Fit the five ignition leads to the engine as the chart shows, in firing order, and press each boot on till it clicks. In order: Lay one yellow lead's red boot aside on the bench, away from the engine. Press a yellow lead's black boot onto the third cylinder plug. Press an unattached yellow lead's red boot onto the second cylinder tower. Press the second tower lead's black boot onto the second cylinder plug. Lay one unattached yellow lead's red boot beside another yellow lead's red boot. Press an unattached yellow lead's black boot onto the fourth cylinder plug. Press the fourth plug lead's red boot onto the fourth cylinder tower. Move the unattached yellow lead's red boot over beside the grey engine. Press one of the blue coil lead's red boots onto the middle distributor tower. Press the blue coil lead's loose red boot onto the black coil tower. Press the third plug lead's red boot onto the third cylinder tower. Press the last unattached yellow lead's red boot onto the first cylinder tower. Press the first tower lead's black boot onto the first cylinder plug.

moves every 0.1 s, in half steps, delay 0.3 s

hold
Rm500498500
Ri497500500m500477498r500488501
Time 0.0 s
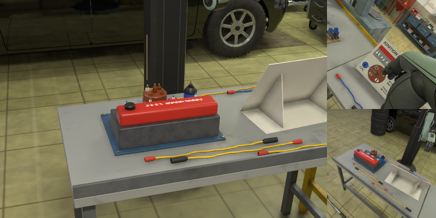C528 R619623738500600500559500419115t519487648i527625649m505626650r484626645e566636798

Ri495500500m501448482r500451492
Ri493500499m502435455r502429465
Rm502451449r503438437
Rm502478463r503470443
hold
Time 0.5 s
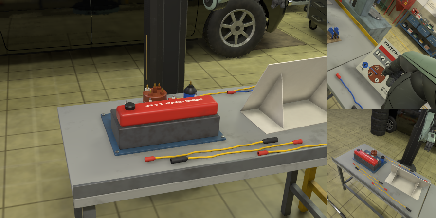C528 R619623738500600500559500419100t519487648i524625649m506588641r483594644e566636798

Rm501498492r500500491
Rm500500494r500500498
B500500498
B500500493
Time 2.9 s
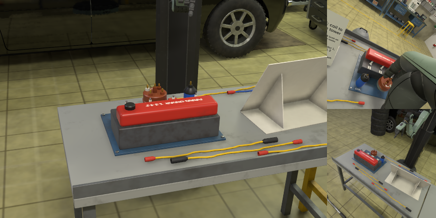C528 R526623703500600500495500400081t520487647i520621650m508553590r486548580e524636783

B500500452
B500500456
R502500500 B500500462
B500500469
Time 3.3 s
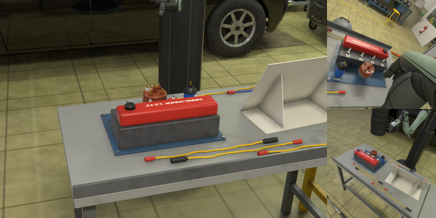C528 R501623705500600500478500402081t520487647i520621650m508553590r486548580e512636784

R502500500 B500500475
B500500481
B500500488
R502500500
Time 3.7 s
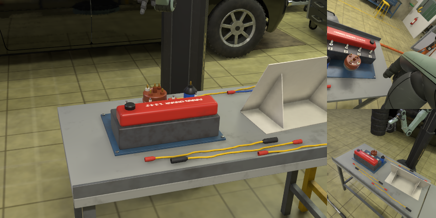C528 R485623708500600500468500405081t520487647i520621650m508553590r486548580e504636785

hold
hold
hold
hold
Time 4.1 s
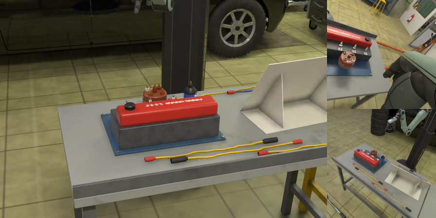C528 R481623709500600500465500406081t520487647i520621650m508553590r486548580e501636786

hold
B503500501
B509500502
B516500504
B523500506
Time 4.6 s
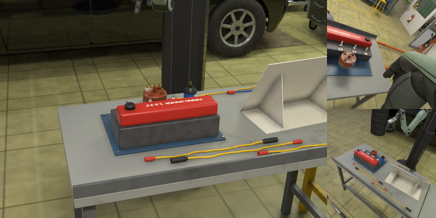C528 R481623709500600500465500406081t520487647i520621650m508553590r486548580e502636786

B528500507
B534500509
B540500511
B545501512
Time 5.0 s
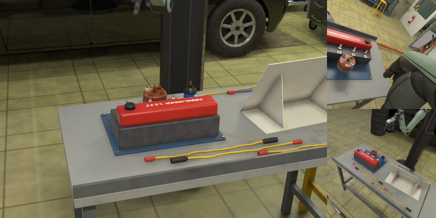C528 R480623701500600500466500406081t520487647i520621650m508553590r486548580e500636780

B549501513
B553501512
B556501513
B559501515
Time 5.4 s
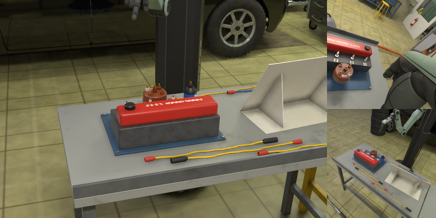C528 R480623683500600500470500405081t520487647i520621650m508553590r486548580e497636763

B562501515
B563501515
B564501516
B564501516
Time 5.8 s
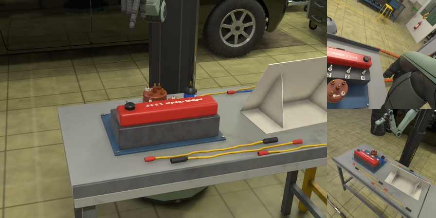C528 R479623657500600500474500404081t520487647i520621650m508553590r486548580e492636739

B564501516
B562501515
B560501515
B557501514
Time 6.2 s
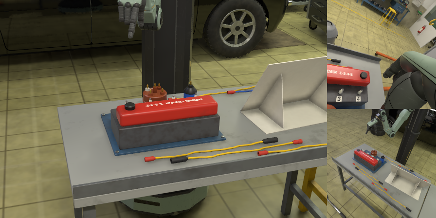C528 R479623628500600500479500402081t520487647i520621650m508553590r486548580e489636711

B555501514
B551501512
B546500511
B541500510
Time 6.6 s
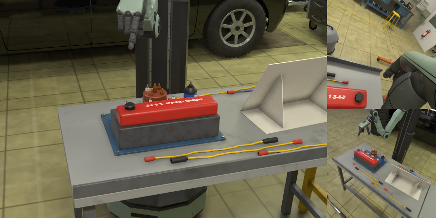C528 R481624601500600500483500401081t520487647i520621650m508553590r486548580e487636684

B536500510
B531500509
B525500507
B518500505
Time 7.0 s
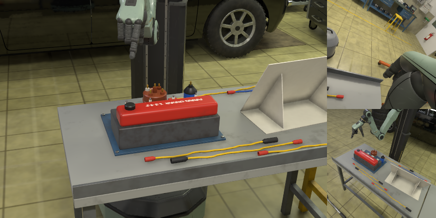C528 R483624581500600500486500401081t520487647i520621650m508553590r486548580e486636663

B512500503
hold
hold
hold
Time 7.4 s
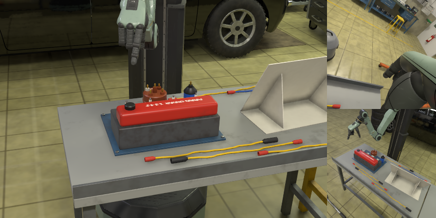C528 R484624571500600500488500401081t520487647i520621650m508553590r486548580e486636652

hold
hold
hold
R500508500e500508500
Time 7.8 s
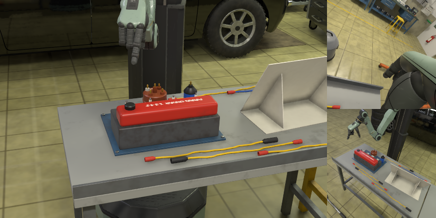C528 R485623571500600500488500401081t520487647i520621650m508553590r486548580e486636651

R500522502e500522500
R500538502e500536502
R500548500e501544506
R500548498e501544506
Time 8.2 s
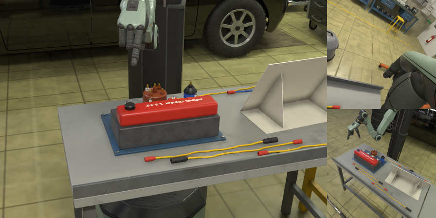C528 R485625571500600500488500401081t520487647i520621650m508553590r486548580e486637651

R500542498e500542502
R500534500e499538496
R500522500e500530490
hold
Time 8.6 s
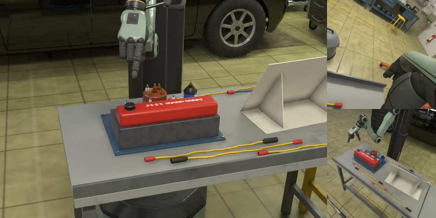C528 R485635571500600500488500401081t520487647i520621650m508553590r486548580e486646652

hold
hold
hold
hold
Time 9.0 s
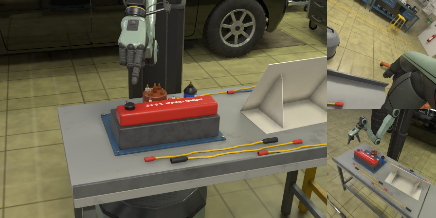C528 R485639571500600500488500401081t520487647i520621650m508553590r486548580e486652651

R505520493500496500500t500503501i500498500
R511544484500492502500t500506501i500494500
R515566474501486504500t500509501i500492500
R520582467501482504500t500511500i500493499
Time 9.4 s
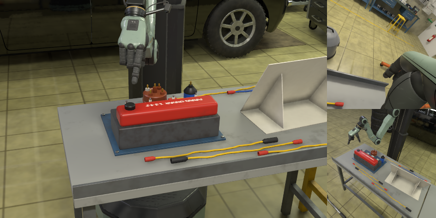C528 R485639571500600500489500401080t520487647i520621650m508553590r486548580e486652651

R525600464503480504500t500511500i500493499
R531610461503476504500t500511500i500492500
R533618461503474504500t500511500i500490496
R529620463503476504500t500510497i500489491
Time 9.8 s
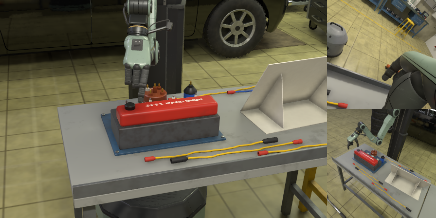C528 R488655565497600502500502400064t520498649i520610650m508553590r486548580e487655656

R524620479503476504500t500511490i501489485
R520616496501476504500t502511484i502491484
R509600515500482502500t502509483i502491489
R499582527498490500500t502507489i502491495
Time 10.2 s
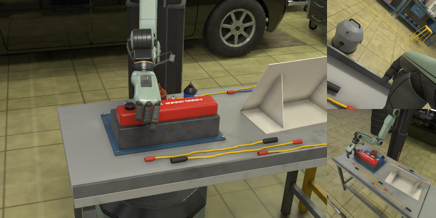C528 R495681557493600505519507402044t520512647i520596644m508553590r486548580e488656660

R496564519498496500500t500508495i500497499
R497550507t500509498i500496500
R500526498t499500501i500498499
Rt500504500i501491497m500500497r500500497
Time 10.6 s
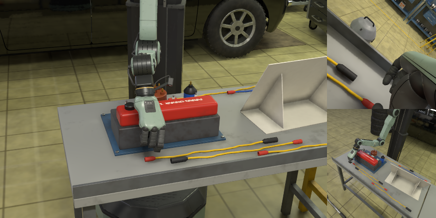C528 R496702560491599506530508405026t522524630i523585630m508553590r486548580e488659667

R500500500t500495500i500498500m500499500r501500500
Rt501500499
R498504500t501503499i500501502m500500502r500500501
R496520499500502500500t500504500
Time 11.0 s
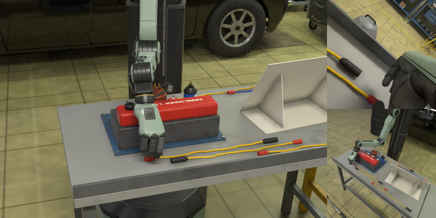C528 R496706560491599506530508405018t522529630i523579629m508553588r486548579e488660669

R493538497500504500500t500505500i500499500
R494538499t500504499i500495499m500500498r500500499
R496530503t500501500i499500500m500500499r500500501
R498516502t500500499i500498499r500500501
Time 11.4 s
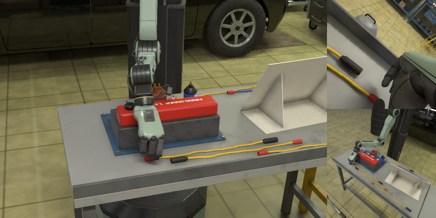C528 R495710560491599506529508405016t522531629i523580631m508552590r487548579e488660669

Rt500499500i500502500m500500501r500500501
hold
hold
hold
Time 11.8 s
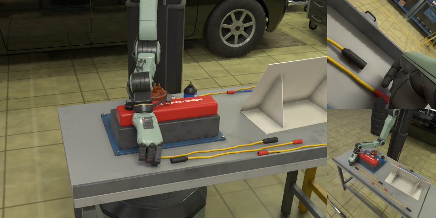C528 R495715560491599506528508404014t522533628i523579630m508552589r487548580e488660670

R500502500
hold
R500502500
R500502500t500503500i500497500
Rt500504500i500496500
Rt500504500i500496500
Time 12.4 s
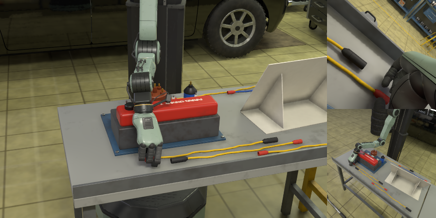C528 R495715560491599506528508404014t522533628i523579630m508552589r487548580e488660670

Rt500503500i501496500
Ri501496500
Rt500502500i501496500
Rt500497500i500496500
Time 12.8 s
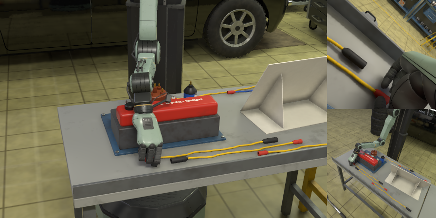C528 R495716560491599506528508404009t522536628i524576630m508552589r487548580e488660670

Ri500496500
Ri500496500
Ri500496500
Ri501496500
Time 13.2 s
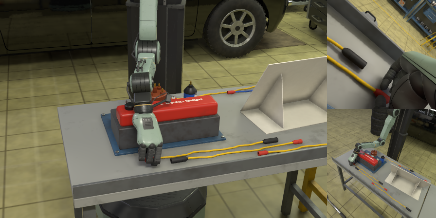C528 R495716560491599506528508404006t522537628i524571630m508552589r487548580e488660670

Ri501495500
Ri501495500
Rt500502500i500499500m500500499r500500499
Rt500504499i500499498m500500496r500500496
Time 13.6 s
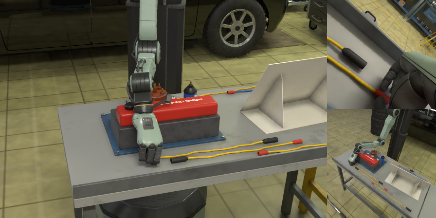C528 R495716560491599506528508404006t522534628i525566630m508552589r487548580e488660670

R500502500
Rt500504499i500496498m500500496r500500496
R500502500m500500496r500500497
Rm500500496r500500497
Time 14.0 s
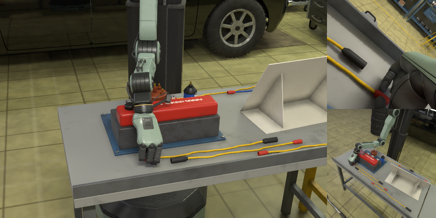C528 R495715560491599506528508404004t522536629i525566631m508552587r487548578e488660670

R500504500500502500500i501496498m500500496r500500497
Rm500500496r500501497
hold
Rm500501497r500501498
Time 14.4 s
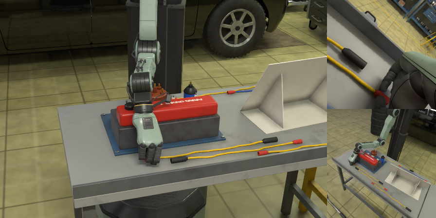C528 R495715560491599505528508404003t522537629i525566631m508552582r487549574e488660670

hold
Rr500501498
R500502500t500505497i501493496
R500496500t500507497i501492496m500500499r500501498
R494492499
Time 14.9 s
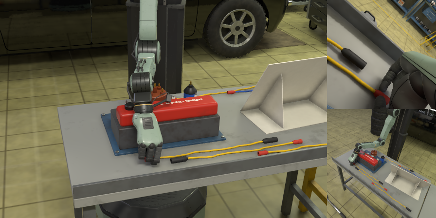C528 R495715560491599505527508404004t522537629i525566631m508553578r487550571e488660670

R482488493r500501499
R480488492m500501499r500501499
hold
hold
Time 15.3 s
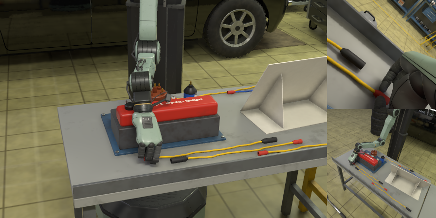C528 R494714560491599506527508404004t522537629i525566631m508553577r487551568e488660670

hold
R480500492500498500500
R458498482
R440498473
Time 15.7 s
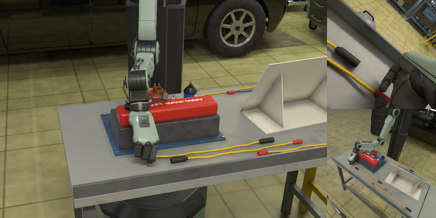C528 R492713559491599506527508404004t522537629i525566631m508554576r487552568e487660669

R429498471
R421498471498504500500
R415498472498512500500
R413498481498520500500
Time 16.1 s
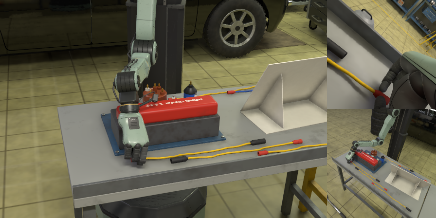C528 R482713555491599506528508404004t522537629i525566631m508554576r487552568e485658665

R412498487496526503500
R414496499496532503500
R418494510496536503500
R423498522495536503500
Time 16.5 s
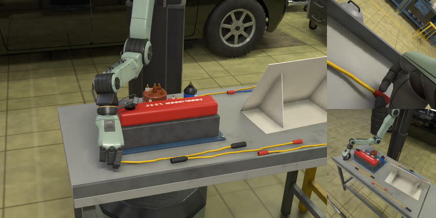C528 R463713550492600505518507402004t522537629i525566631m508554576r487552568e479655659

R425500531496536503500
R429500541498536502500
R432500546496536503500
R436500556496536503500
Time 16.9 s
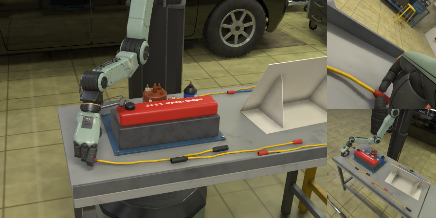C528 R445712553492600504491504400004t522537629i525566631m508554576r487552568e476656661

R441500563498536500500
R445498572498536500500
R449498580498536502500
R458502586500532502500
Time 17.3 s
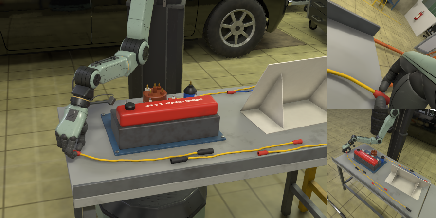C528 R430712564493600504464501407004t522537629i525566631m508554576r487552568e475659669

R467504588500530500500
R473502589500528500500
R475500589500526500500
R477500588500522500500
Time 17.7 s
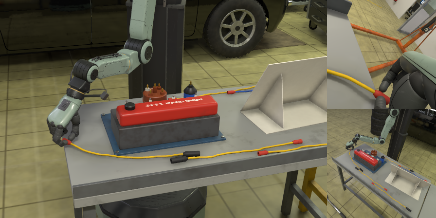C528 R420712582494600504441500419004t522537629i525566631m508554576r487552568e478662680

R479502588502520502500
R481502589502518502500
R482502591502518500500
R482504591502516500500
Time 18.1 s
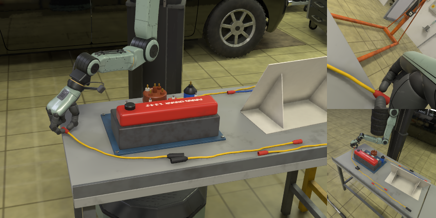C528 R414712602495600504427499431004t522537629i525566631m508554576r487552568e484664693

R483504589500514500500
R485502587500512500500
R483502589500510500500
R483504589498510498500
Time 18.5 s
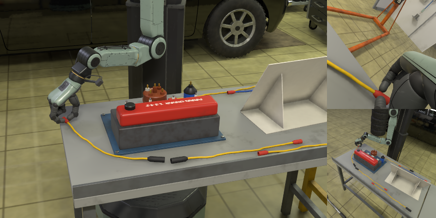C528 R410713622496600504419500441004t522537629i525566631m508554576r487552568e491664703

R484504591497510496500
R485506589495508497500
R487508586493508497500
R488510580493508495500
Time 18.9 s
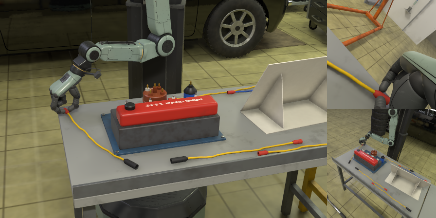C528 R407713641498600502415499448004t522537629i525566631m508554576r487552568e500663709

R488512574493506495500
R488512562495504497500t500509496i502491496
R491512549497504496500
R494508530
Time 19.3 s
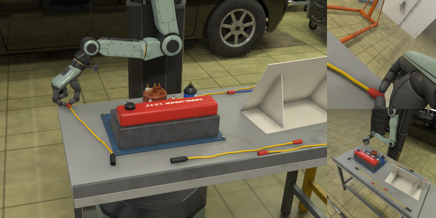C528 R404715660501600496412499453003t522537629i525565631m508554576r487552568e509662707

R498502511500502500500
R500500500
hold
hold
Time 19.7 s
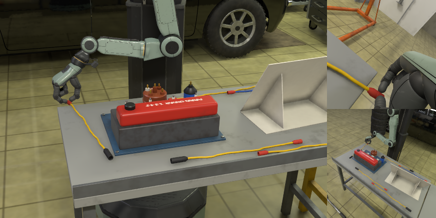C528 R403717668503600493411500455003t522537629i526564632m508554576r487552568e511662703

R497500505
R496500509t500507496i500494496
R495500507t500502499i500498499
Rt500499500i501500500
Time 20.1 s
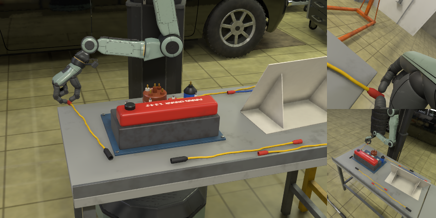C528 R403717668503600493411499455003t522537629i526564632m508554576r487552568e511662703

Ri501500500
Rt500498500i500501500
Ri499503500m500500501r500499501
Rt501497499i499507499m500499505r500498505
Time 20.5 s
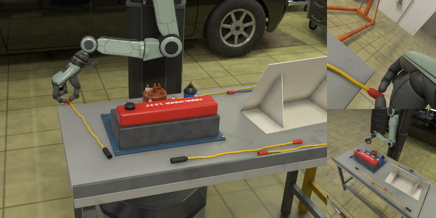C528 R402717670503600493411499455003t522537629i526565632m508554576r487552568e510662703

Rt500495500i498511499m500500507r500497507
Rt501493500i498512499m500500507r500497508
Rt500494500i498510499m500500507r500499506
Rt500497500m500499506r500500505
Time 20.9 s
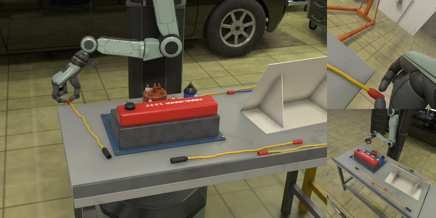C528 R402717670503600493411499455008t522534629i525569631m508554579r487550570e510662703

Rt500501500m500499505
R500496502m500499503
R502478502t500503499
R502462500
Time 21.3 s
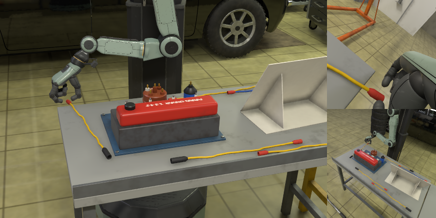C528 R402717670503600493411499455020t522528629i523581630m508553588r487548578e510662703

R500472500t500502500
hold
hold
hold
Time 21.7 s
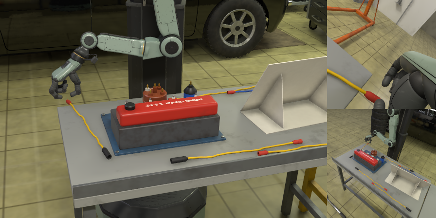C528 R402711670503600493410499455017t522531628i523581630m508552590r487549579e511662703

R500476500t500499500i500501500
R504452497500498500500
R509444476500492500500
R516446450500486498500
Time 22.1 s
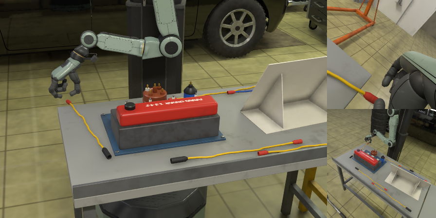C528 R402711670503600493411500455016t522531629i523581630m508552590r487549579e510662703

R523458420500478498500
R528470396500472498500
R536476387500470498500
R540478386498470498500
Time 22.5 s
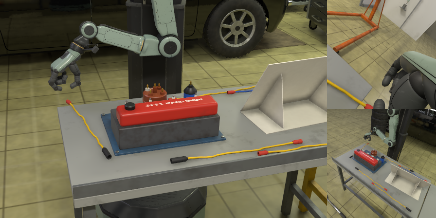C528 R405699662503600494414500449018t522530629i523582630m508552590r487549579e508662704

R542484385496470499500
R542488383496470499500
R544490385498470500500
R549490386498470500500
